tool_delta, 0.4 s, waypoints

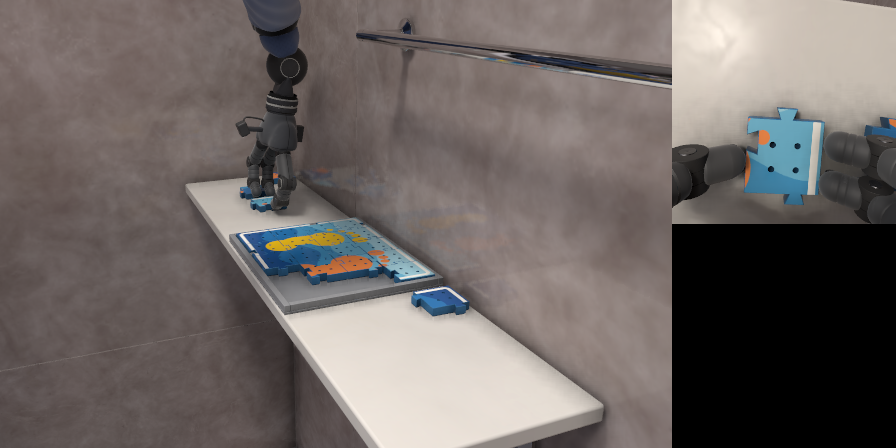R -132 389 1262, -16 99 -1, -42 -6 90, 52, tips 0 -38 162, 15 37 163, -15 36 164. Base. Camera 403, 0 33 94, 100 0 0

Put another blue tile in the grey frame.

R500500500500500500490t500501499i500489496m500498497 B500500500
